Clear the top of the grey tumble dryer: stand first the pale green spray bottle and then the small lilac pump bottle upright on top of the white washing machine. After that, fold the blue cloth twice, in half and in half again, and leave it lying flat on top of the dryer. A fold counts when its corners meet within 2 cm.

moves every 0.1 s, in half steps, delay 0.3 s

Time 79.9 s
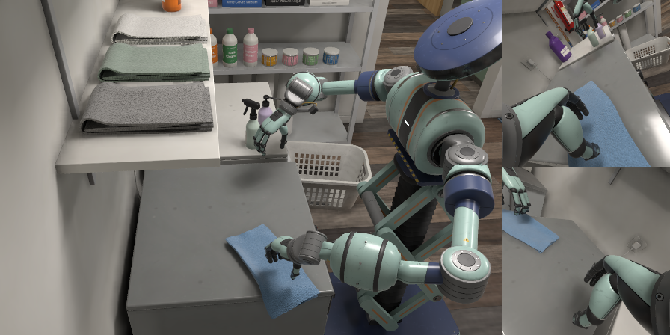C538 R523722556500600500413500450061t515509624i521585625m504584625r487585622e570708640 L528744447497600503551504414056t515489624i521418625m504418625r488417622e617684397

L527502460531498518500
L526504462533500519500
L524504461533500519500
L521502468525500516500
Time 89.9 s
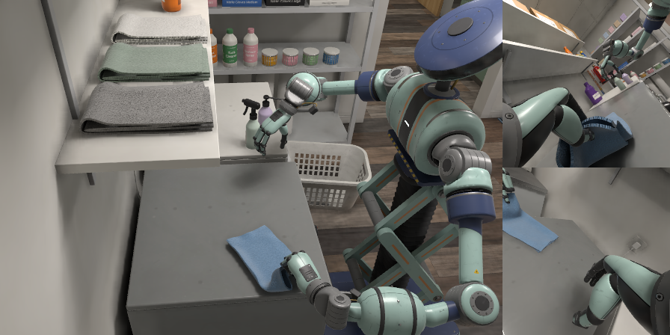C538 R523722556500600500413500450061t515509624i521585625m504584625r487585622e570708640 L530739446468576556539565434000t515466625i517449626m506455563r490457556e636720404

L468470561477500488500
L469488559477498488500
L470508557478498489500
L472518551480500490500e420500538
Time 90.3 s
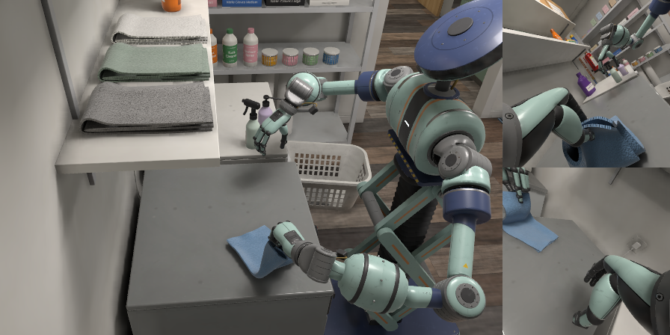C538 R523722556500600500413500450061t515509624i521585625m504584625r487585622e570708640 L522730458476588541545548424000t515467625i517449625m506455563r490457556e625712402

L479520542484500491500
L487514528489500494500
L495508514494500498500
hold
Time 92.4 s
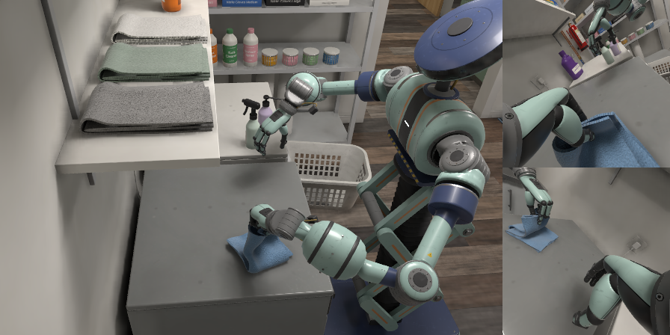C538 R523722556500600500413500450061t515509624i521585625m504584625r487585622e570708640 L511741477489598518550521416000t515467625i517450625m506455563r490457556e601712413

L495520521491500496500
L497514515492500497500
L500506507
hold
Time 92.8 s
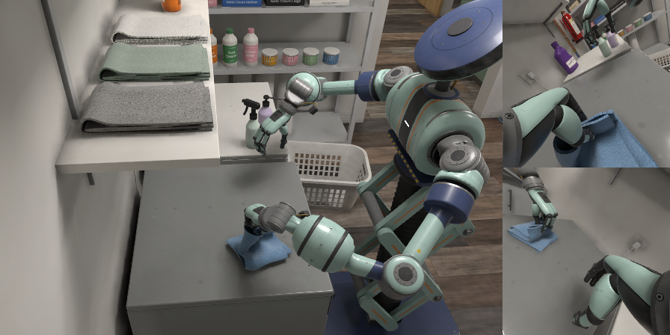C538 R523722556500600500413500450061t515509624i521585625m504584625r487585622e570708640 L509746482494599511551513415000t515467625i517450625m506455563r490457556e595713418

hold
hold
hold
hold
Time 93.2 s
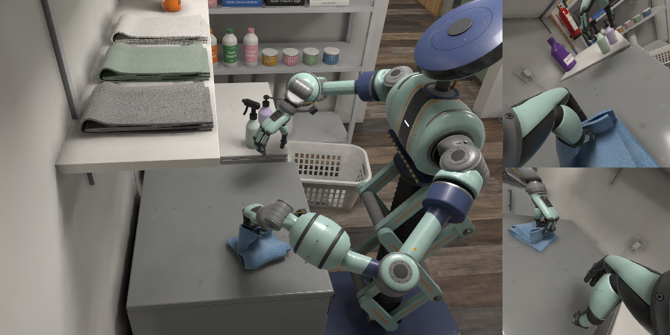C538 R523722556500600500413500450061t515509624i521585625m504584625r487585622e570708640 L508747483494599509551511414000t515467625i517450625m506455563r490457556e594713419

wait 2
L503498502497500498500
L502498504492500494500
L499500504484500491500
L498500506478500489500
L500500507477500488500
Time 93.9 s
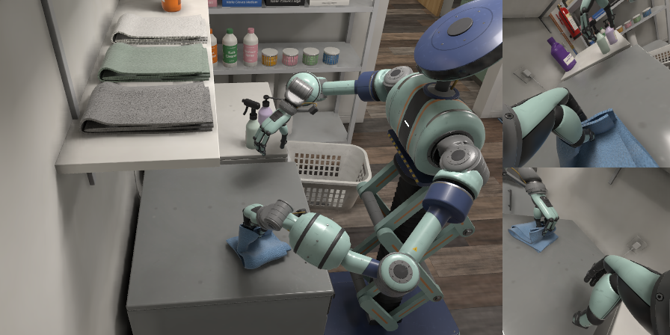C538 R523722556500600500413500450061t515509624i521585625m504584625r487585622e570708640 L508747483495599509551510414000t515467625i517450625m506455563r490457556e594713419

L500500510475500487500t504461481
L500502507473500485500
L501502508473500485500
L501502508473500485500
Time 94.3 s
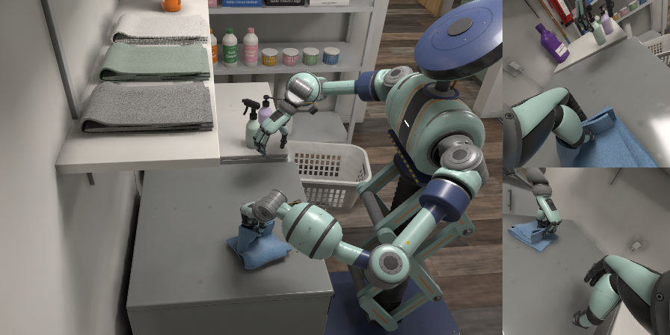C538 R523722556500600500413500450061t515509624i521585625m504584625r487585622e570708640 L508748484503600495551494414000t515467625i517450625m506455563r490457556e588709423

L500500507473500485500
L500500507476500485500
L500500507478500486500
L501500506484500491500
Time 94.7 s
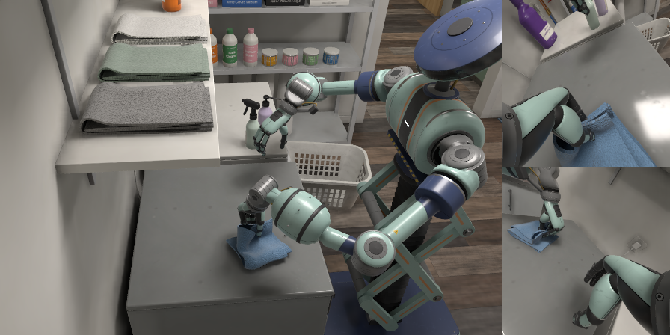C538 R523722556500600500413500450061t515509624i521585625m504584625r487585622e570708640 L508748485515595474549470418000t515468625i517450625m506455563r490457556e578704433

L503500502489500494500
L504500501494500498500
hold
hold
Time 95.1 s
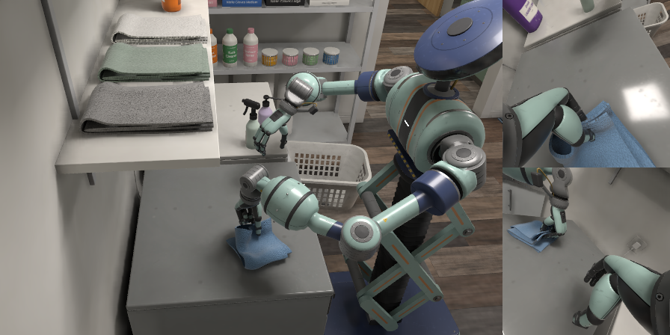C538 R523722556500600500413500450061t515509624i521585625m504584625r487585622e570708640 L507749485523589461545455423000t515468625i517451625m506455563r490457556e573701439

hold
hold
hold
hold
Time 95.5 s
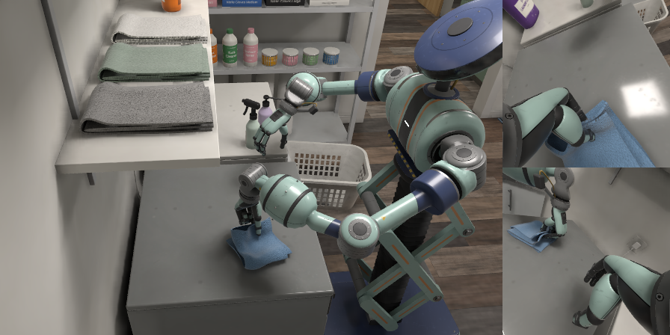C538 R523722556500600500413500450061t515509624i521585625m504584625r487585622e570708640 L507749485524588460545453424000t515468625i517451625m506455563r490457556e573701439

L502498507
L502500511
L502500511
hold
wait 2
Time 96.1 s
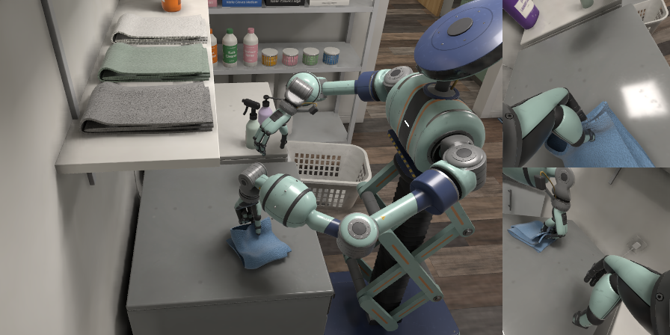C538 R523722556500600500413500450061t515509624i521585625m504584625r487585622e570708640 L507749487524588460545453424000t515468625i517451625m506455563r490457556e573701440

hold
hold
L503496500
hold
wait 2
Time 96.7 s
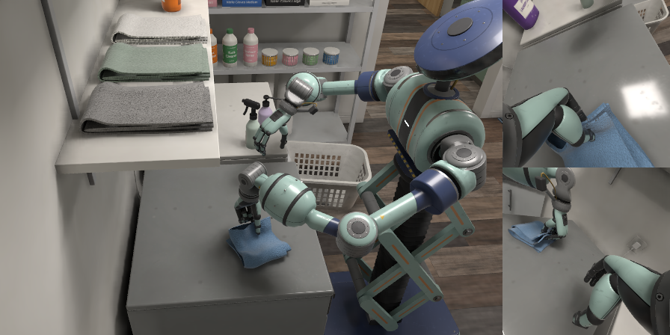C538 R523722556500600500413500450061t515509624i521585625m504584625r487585622e570708640 L507749487524588460545453424000t515468625i517451625m506455563r490457556e573701440

L504498501t504463483i506530482
Lt502483494i502509495m500501504r500501503
L503498502t500513500i499478502m500501509r500501506
Lt499528500i498463501m500500508r500503509
Lt499532499i498463500m500500504
Lt500520499i499476498m500500502r500501505
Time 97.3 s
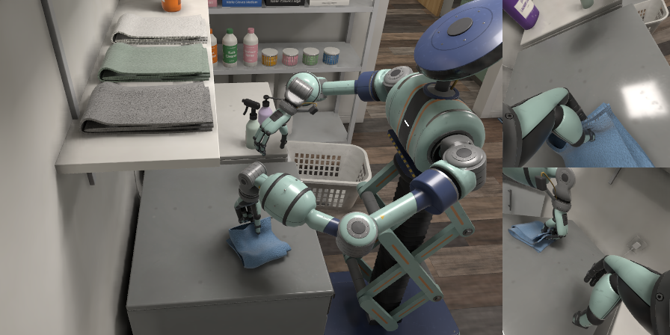C538 R523722556500600500413500450061t515509624i521585625m504584625r487585622e570708640 L507749487524588460545453424001t515468625i517447625m506456567r490458558e572701441

Lt500506499i500492499m500501503r500500502
hold
Lt500499500i500501500m500500502
L503498502
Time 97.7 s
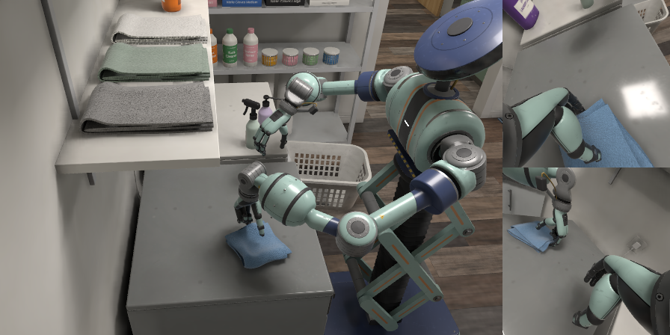C538 R523722556500600500413500450061t515509624i521585625m504584625r487585622e570708640 L507749487524588460545453424049t515497625i515410625m506456572r490460566e572701441

L502496504
L501496506
L501496506
L500494507
L497494510
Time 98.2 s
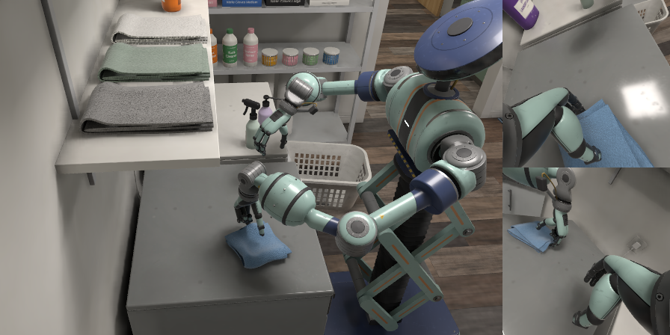C538 R523722556500600500413500450061t515509624i521585625m504584625r487585622e570708640 L507749487524588460545453424047t515496625i515411625m506456574r490460566e572701441

L495494514
L495492516
L495492516
L494490518
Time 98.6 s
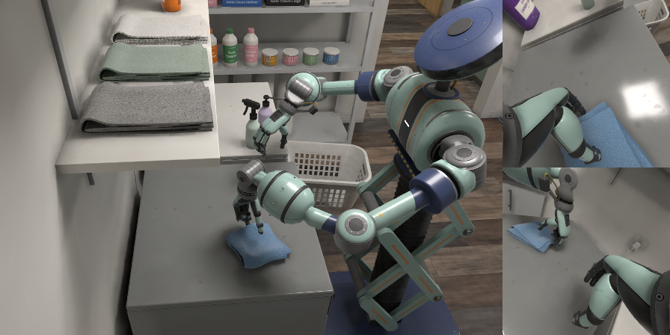C538 R523722556500600500413500450061t515509624i521585625m504584625r487585622e570708640 L506748489524588460545453424047t515496625i515411625m506456574r490460566e571701443

L493488520
L494484518502500501500
L498478513505500504500
L498466509510500507500e493486510
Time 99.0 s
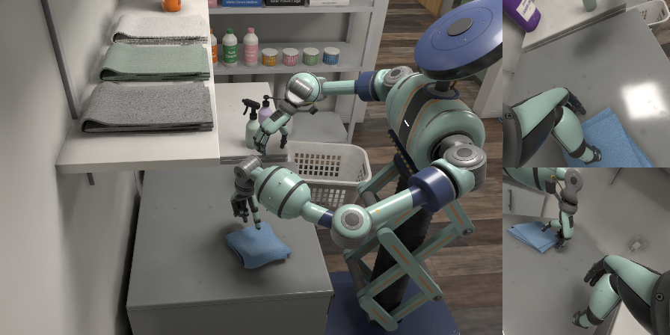C538 R523722556500600500413500450061t515509624i521585625m504584625r487585622e570708640 L503746493524588460545453424047t515496625i515411625m506456574r490460566e569699448

L497448508516500509500e496478499
L500436500521498513500e499482487
L508442479521498513500e513496469
L517452450519496511500
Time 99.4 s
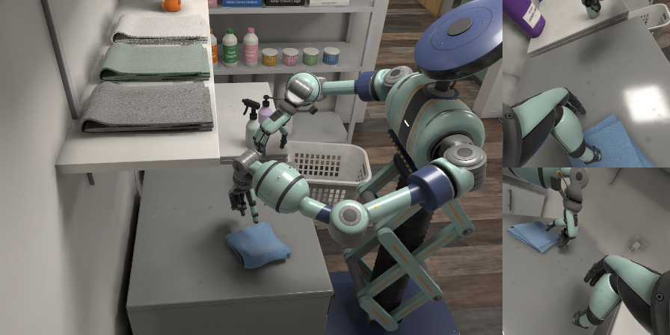C538 R523722556500600500413500450061t515509624i521585625m504584625r487585622e570708640 L502741496521591464546459422047t515496625i515411625m506456574r490460566e569696446

L527464423517494510500
L534472403516492509500
L536474397516492509500
L539474397516492509500
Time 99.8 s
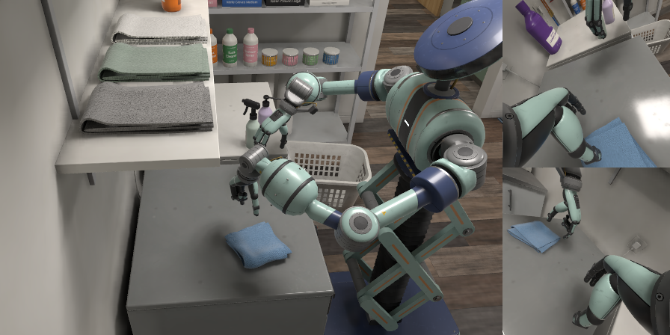C538 R523722556500600500413500450061t515509624i521585625m504584625r487585622e571708640 L502731492514596476551473418047t515496625i515411625m506456574r490460566e573696437

L537474398514492511500
L535474402513492509500
L533476408512494507500
L527480423511494506500e540494470
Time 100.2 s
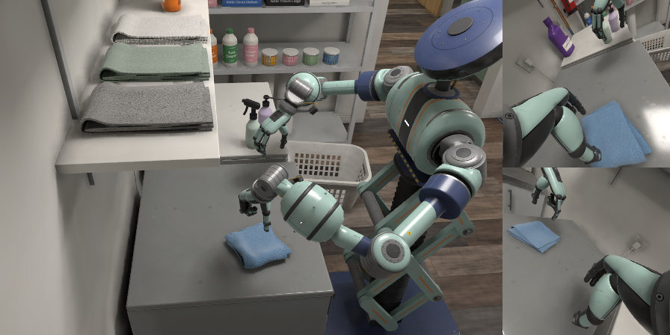C538 R523722556500600500413500450061t515509624i521585625m504584625r487585622e571708640 L509725471507599489557487419047t515496625i515411625m506456574r490460566e587698419

L519486447509496504500
L513490469505498504500
hold
L504498498
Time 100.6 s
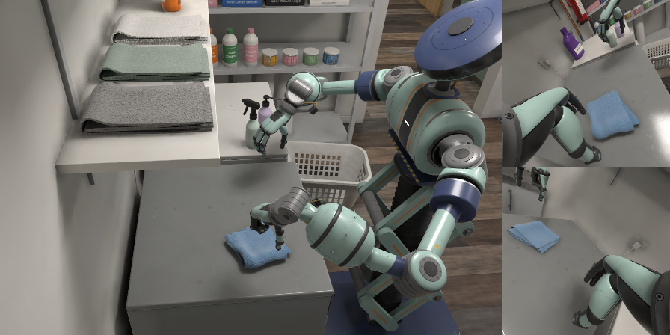C538 R523722556500600500413500450061t515509624i521585625m504584625r487585622e571708640 L515720452501600498561498421047t515496625i515411625m506456574r490460566e602697407

hold
hold
L506504512
L510512527502500501500
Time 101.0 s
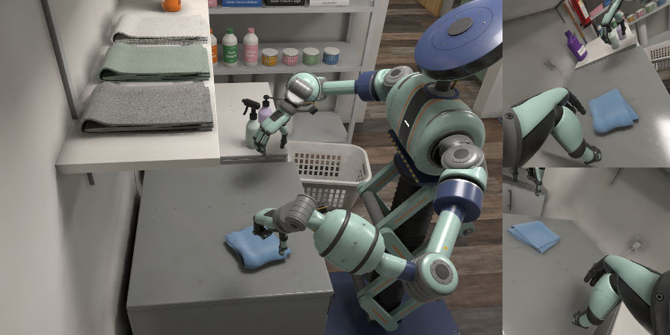C538 R523722556500600500413500450061t515509624i521585625m504584625r487585622e570708640 L516719448500600500562500422047t515496625i515411625m506456574r490460566e605696405

L516524549505498504500
L519534569508498506500
L523542584508498506500
L525546591510498507500
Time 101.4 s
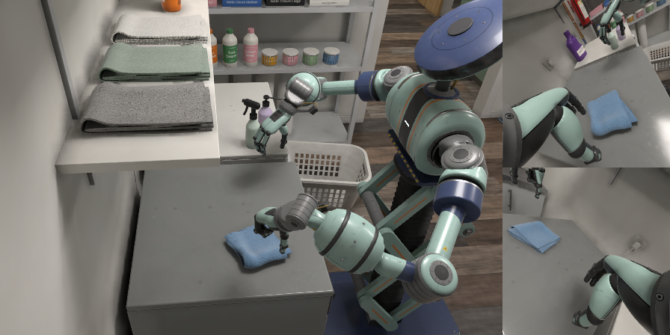C538 R523722556500600500413500450061t515509624i521585625m504584625r487585622e570708640 L517721452499600501562501422047t515496625i515411625m506456574r490460566e605697405

L525552588510498507500
L520558577508498506500
L515564553505498504500
L510566530503500502500
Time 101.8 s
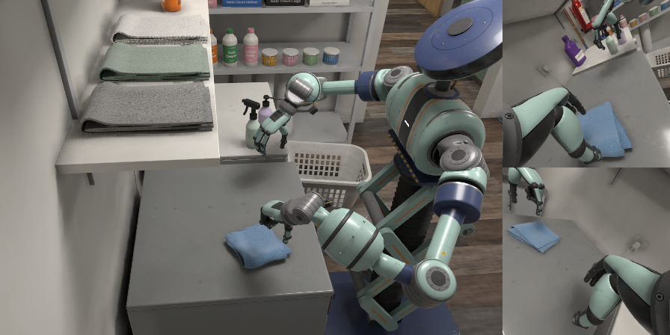C538 R523722556500600500413500450061t515509624i521585625m504584625r487585622e570708640 L522732473494599508563510423047t515496625i515411625m506456574r490460566e607706406

L506554512e495524514
L503536502
L503516500
hold
